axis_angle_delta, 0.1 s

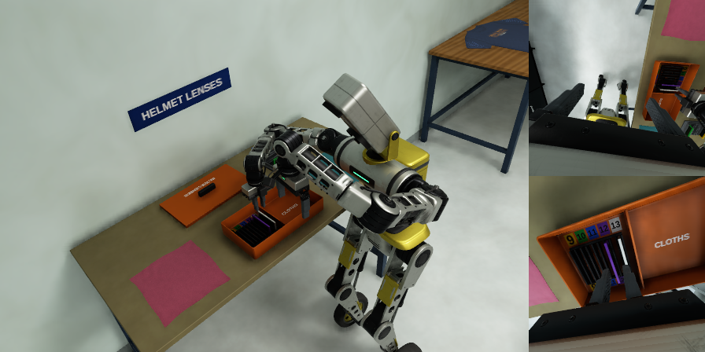R 348 -317 121, 1 0 -100, -100 -9 -1, 22. L 403 23 400, 0 0 -100, 0 -100 0, 110. Base. Camera 894 805 1215, -37 -71 -61, -84 53 -11

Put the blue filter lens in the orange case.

right position: -2.4 -4.2 1.1; rotation: 0.00 0.00 -1.00 7.6
left position: 0.0 0.0 0.0
base: 0.0 0.0 0.0
